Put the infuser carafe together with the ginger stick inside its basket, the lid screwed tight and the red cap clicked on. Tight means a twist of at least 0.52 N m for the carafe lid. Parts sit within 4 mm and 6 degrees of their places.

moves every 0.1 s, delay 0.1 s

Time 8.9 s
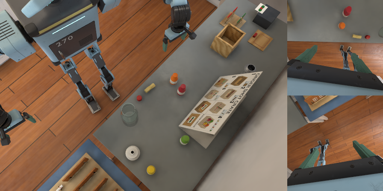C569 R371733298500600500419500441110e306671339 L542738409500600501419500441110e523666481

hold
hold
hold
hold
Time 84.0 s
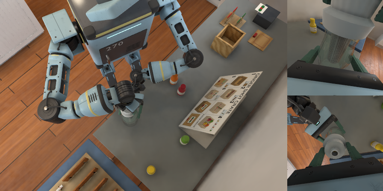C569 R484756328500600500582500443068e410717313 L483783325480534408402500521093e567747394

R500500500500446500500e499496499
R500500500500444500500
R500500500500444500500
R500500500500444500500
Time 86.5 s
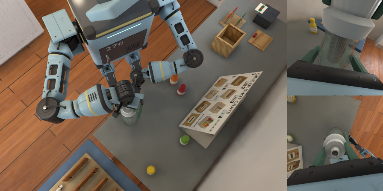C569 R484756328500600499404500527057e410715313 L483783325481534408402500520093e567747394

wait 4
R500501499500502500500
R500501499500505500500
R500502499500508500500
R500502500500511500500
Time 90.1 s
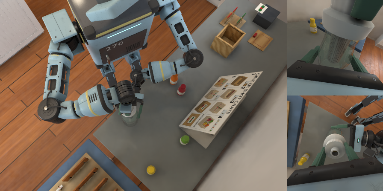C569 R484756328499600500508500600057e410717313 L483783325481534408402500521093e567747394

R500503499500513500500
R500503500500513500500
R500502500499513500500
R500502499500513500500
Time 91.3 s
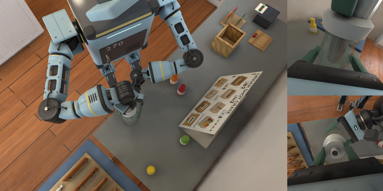C569 R484757328499600501561500579057e410718313 L483783325480534408402500521093e567747394

R500502499500514500500
R500503499500513500500
R500503499499513500500
R500503499499513500500
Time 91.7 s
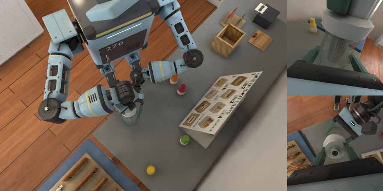C569 R484757328499600501575500566057e410718313 L483783325480534408402500521093e567747394

R500502499500513500500
R500502499500514500500
R500503499499514500500
R500503500499513500500
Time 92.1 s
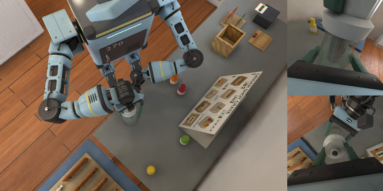C569 R484757328499600501587500550057e410718313 L483783325481534408402500521093e567747394

R500502499499513500500
R500502499500513500500
R500503499500514500500
R500503499499514500500
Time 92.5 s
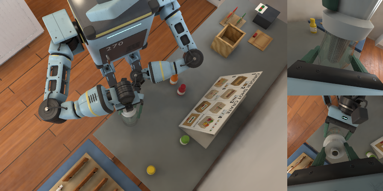C569 R484757328500600501594500533057e410719313 L483783325481534408402500521093e567747394

R500502499499513500500
R500502499500513500500
R500503499500513500500
R500503499499513500500
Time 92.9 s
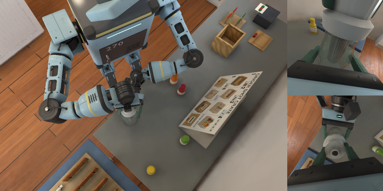C569 R484757328500600501599500514057e410719313 L483783325481534408402500521093e567747394

R500502499499514500500
R500502499500514500500
R500502499500513500500
R500503499499513500500
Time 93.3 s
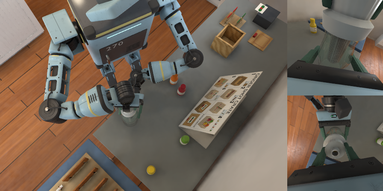C569 R484757328500600501600500495057e410719313 L483783325481534408402500521093e567747394

R500503499499514500500
R500502499500514500500
R500502499500513500500
R500503499499513500500
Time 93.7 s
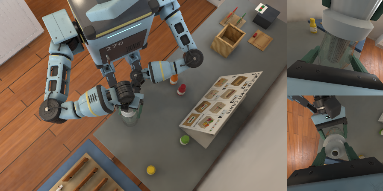C569 R484757328500600501597500476057e410720313 L483783325481534408402500521093e567747394

R500503500499513500500
R500503499500513500500
R500502499500514500500
R500503499499514500500
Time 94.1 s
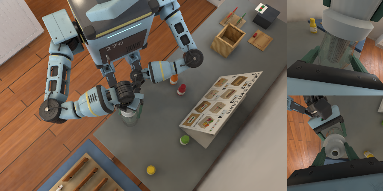C569 R484757328500600501591500458057e410720313 L483783325481534408402500521093e567747394

R500503500499512500500
hold
R500502499500502500500
hold
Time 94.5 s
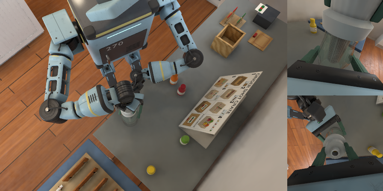C569 R484757328500600501585500447057e410720313 L483783325481534408402500521093e567747394

hold
R500503499500502500500
R500503499500506500500
R500502499500511500500
R500502499499512500500
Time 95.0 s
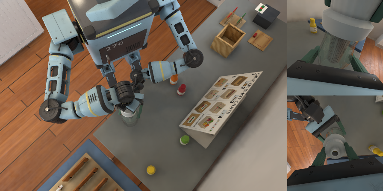C569 R484757328500600501581500442057e410720313 L483783325481534408402500521093e567747394

R500503500499512500500
R500503499500512500500
R500502499500512500500
R500502499500512500500
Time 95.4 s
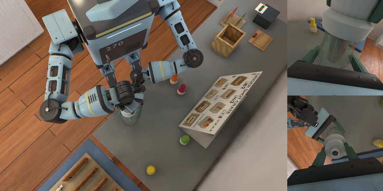C569 R484757328500600501570500429057e410721313 L483783325481534408402500521093e567747394

R500502500500512500500
R500503499500512500500
R500503499500511500500
R500503499500507500500
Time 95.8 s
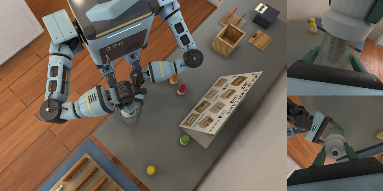C569 R484757328501600501557500418057e410721313 L483783325481534408402500521093e567747394

hold
hold
R500500500500500500514
R500500500500500500511
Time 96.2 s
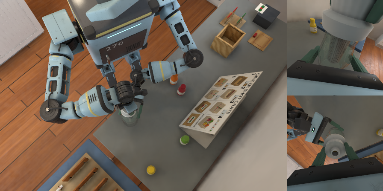C569 R484757328501600501554500416057e410721313 L483783325481534408402500521093e567747394

hold
hold
R500500500500498500500
R500500500500491500500e498491499
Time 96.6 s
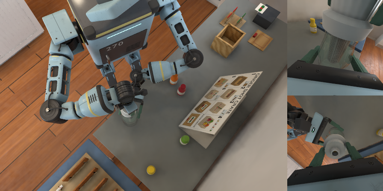C569 R484757328501600501554500416068e410721313 L483783325481534408402500521093e567747393

R500500500500480500500e498486498
R499500500500464500500
R499501500500451500500
R500500500500446500500
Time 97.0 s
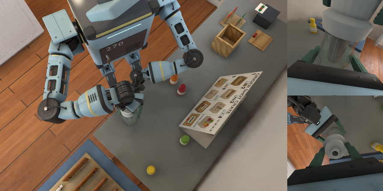C569 R484757328500600501583500444068e410718313 L483783325481534408402500520093e567747393

R500500500500444500500
R500500500500445500500
R500500500500444500500
R500500500500444500500e499496500
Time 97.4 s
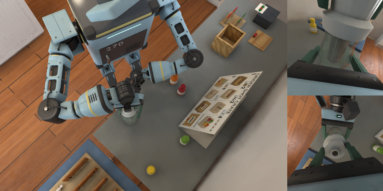C569 R484757328499600501597500525068e410717313 L483783325481534408402500521093e567747393

R500500500500444500500
R500500500500445499500
R500501500500445500500
R499500500500445500500
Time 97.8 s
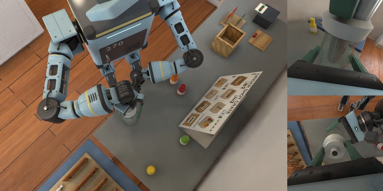C569 R484757328500600500546500589068e410716313 L483783325481534408402500521093e567747394

R500500500500445500500
R500500500500444500500
R500500500500444500500
R500500500500444500500
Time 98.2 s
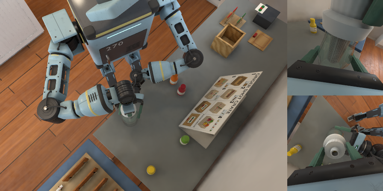C569 R484757328499600499465500594068e410716313 L483783325481534408402500521093e567747394

R500500500500447500500e499496500
R500500500500454500500
R500499499500465500500
R500500500501481500500
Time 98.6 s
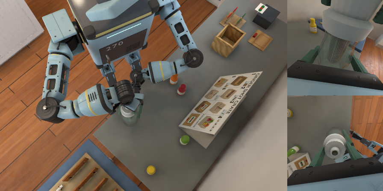C569 R484757328500600499411500546068e409715313 L483783325481534408402500521093e567747394

hold
R500501500500500500500
R500501500500500500460
R500500500500500500460
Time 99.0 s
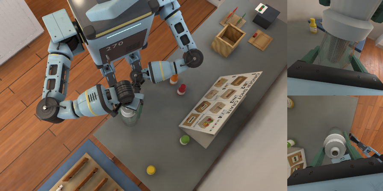C569 R484757328500600500407500537067e409715313 L483783325481534408402500521093e567747394

R500500500500500500460
R500500500500500500490
R500500500500500500490
R500500500500500500490
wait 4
R500500500500502500500
R500501500500505500500
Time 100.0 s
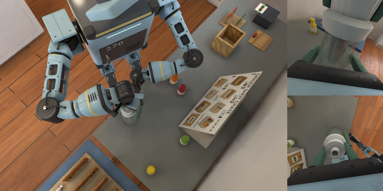C569 R484757328500600500407500537057e409715313 L483783325481534408402500521093e567747394

R500502500500508500500
R500503500500510500500
R500503500500512500500
R500503500500512500500
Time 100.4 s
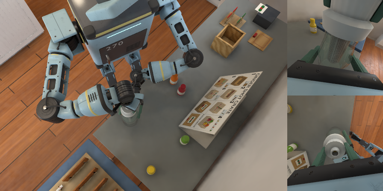C569 R484757328500600500412500548057e409716313 L483783325480534408402500521093e567747394

R500503500500512500500
R500503500500512500500
R500502500500512500500
R500502500500512500500
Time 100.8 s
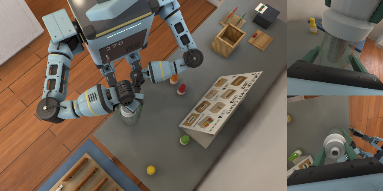C569 R484757328500600500422500563057e410716313 L483783325480534408402500521093e567747394

R500502500500512500500
R500502500500512500500
R500503500500512500500
R500502500500512500500
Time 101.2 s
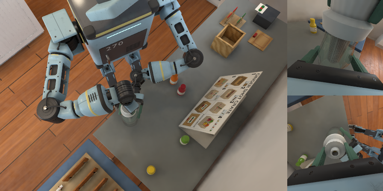C569 R484757328500600500434500575057e410716313 L483783325480534408402500521093e567747394

R500502500500511500500
R500502500500512500500
R500503500500512500500
R500503500500512500500
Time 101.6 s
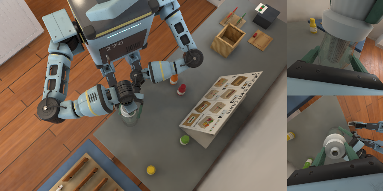C569 R484757328500600500448500586057e410716313 L483783325480534408402500521093e567747394

R500502500500512500500
R500502500500512500500
R500502500500512500500
R500503500500512500500
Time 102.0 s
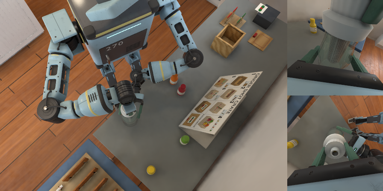C569 R484757328500600500464500593057e410717313 L483783325480534408402500521093e567747394

R500503500500512500500
R500503500500512500500
R500502500500511500500
R500502500500512500500
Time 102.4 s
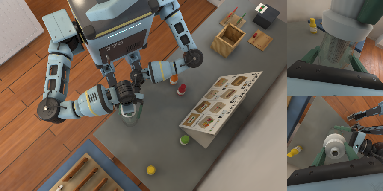C569 R484757328500600500481500598057e410717313 L483783325480534408402500521093e567747394

R500503500500512500500
R500503500500512500500
R500503500500512500500
R500503500500512500500
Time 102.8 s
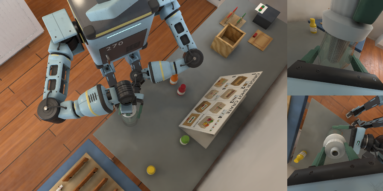C569 R484757328500600500498500600057e410717313 L483783325480534408402500521093e567747394

R500503500500512500500
R500502500500512500500
R500503500500511500500
R500503500500512500500
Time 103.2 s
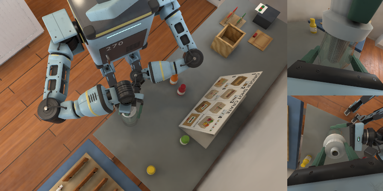C569 R484757328500600500515500599057e410717313 L483783325480534408402500521093e567747394

R500503500500512500500
R500502500500512500500
R500502500500512500500
R500503500500512500500
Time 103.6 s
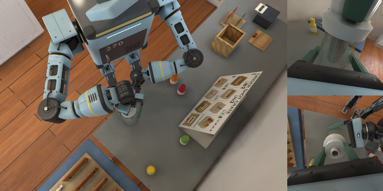C569 R484757328500600500532500595057e410718313 L483783325480534408402500521093e567747394

R500503500500512500500
R500503500500512500500
R500502500500512500500
R500502500500512500500
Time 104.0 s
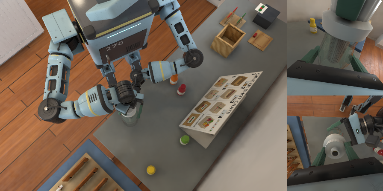C569 R484757328500600500548500588057e410718313 L483783325480534408402500521093e567747394

R500503500500512500500
R500503500500512500500
R500502500500512500500
R500502500500512500500
